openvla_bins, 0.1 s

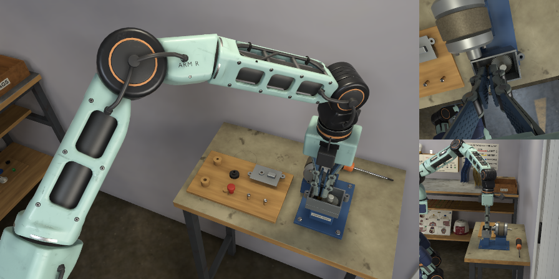R 252 108 801, 10 70 71, 90 25 -37, 4. Base. Camera 773, -8 -70 -71

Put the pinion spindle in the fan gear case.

129 128 128 128 128 128 34 128 128 128
